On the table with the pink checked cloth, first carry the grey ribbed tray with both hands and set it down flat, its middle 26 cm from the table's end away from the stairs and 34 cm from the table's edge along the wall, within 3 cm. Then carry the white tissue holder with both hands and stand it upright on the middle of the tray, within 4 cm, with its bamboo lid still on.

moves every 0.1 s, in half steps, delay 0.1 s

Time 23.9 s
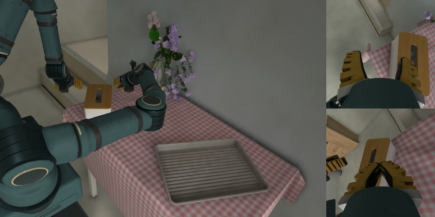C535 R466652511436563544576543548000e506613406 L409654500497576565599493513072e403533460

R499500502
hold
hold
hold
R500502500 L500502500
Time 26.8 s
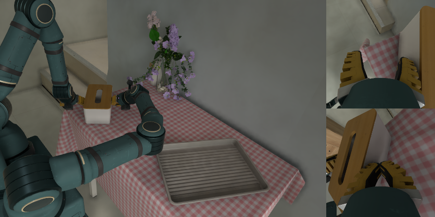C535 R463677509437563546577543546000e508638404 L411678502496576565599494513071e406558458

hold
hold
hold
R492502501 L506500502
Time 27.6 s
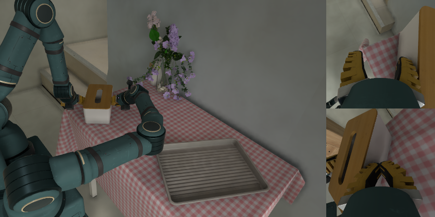C535 R463677508438563546578543546000e508637403 L412678502496576565599494514068e406558458

R473502498 L520502504
R471500496 L520498504
R470494498 L520494504
R472488499 L520488504
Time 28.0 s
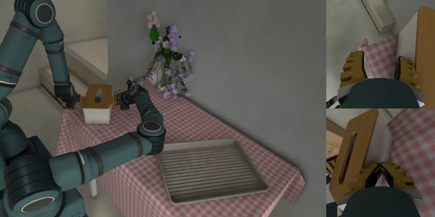C535 R462676508438563547578543545000e509637403 L413677502496576565599494514064e406557457

R472482499 L520480504
R470480498 L520476504
R469482497 L521478503
R470490498 L521484503
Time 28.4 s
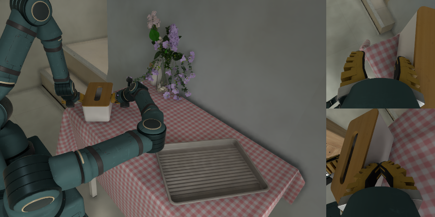C535 R462672508438563547578543545000e509634403 L413674502495576564599495514063e404555454

hold
hold
hold
hold
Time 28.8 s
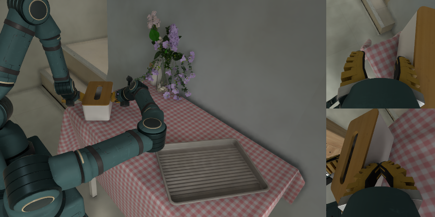C535 R462671508438563547578543545000e509633403 L413673502495576564599495514063e403554453

hold
hold
hold
hold
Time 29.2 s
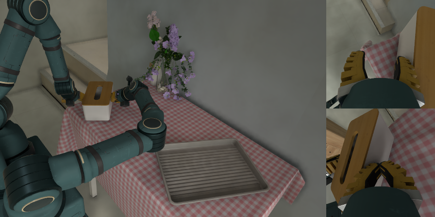C535 R462671508438563547578543545000e509634403 L413673502495576564599495514063e403554453

hold
hold
hold
hold
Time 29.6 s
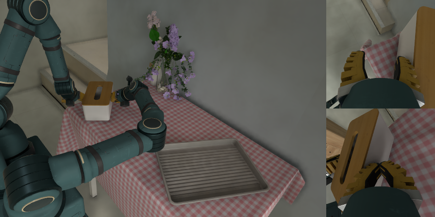C535 R462671508438563547578543545000e509634403 L413673502495576564599495514063e403554453

hold
hold
hold
hold
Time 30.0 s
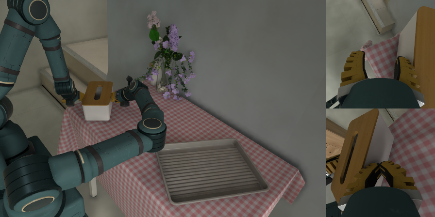C535 R462671508438563547578543545000e509634403 L413673502495576564599495514063e403554453

hold
hold
hold
hold
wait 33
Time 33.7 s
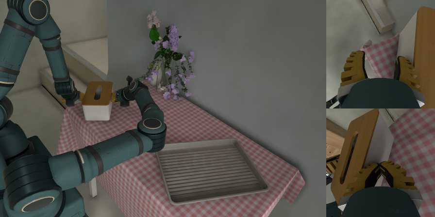C535 R462671508438563547578543545000e509634403 L413673502495576564599495514063e403554453

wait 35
Le491500508
Le476502519
L520496504e468504522
Le466504524
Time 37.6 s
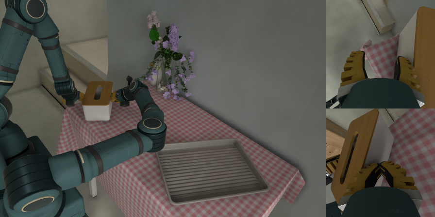C535 R462671508438563547578543545000e509634403 L413673502495576564599495514063e399554457

Le466506524
Le468506522
Le469508521
Le470508519
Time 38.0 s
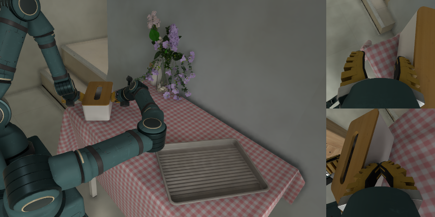C535 R462671508438563547578543545000e509634403 L413673502495576564599495514063e393555461

Le473510519
Le473510519
Le473512519
Le475512520
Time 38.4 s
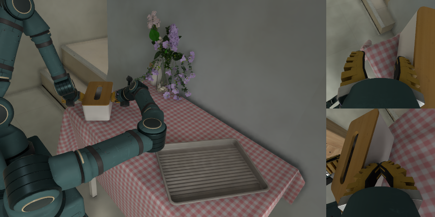C535 R462671508438563547578543545000e509634403 L413674502495576564599495514063e386557465

Le475514520
Le475514520
Le475516520
Le475516520
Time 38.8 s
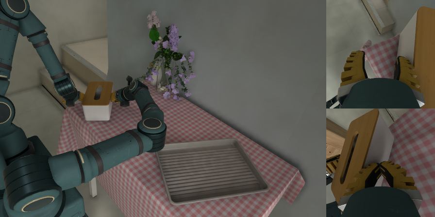C535 R462671508438563547578543545000e509633403 L413674502494576564599495514063e379560469

Le475518520
Le477518517
R469502497e494474510
Re490452512
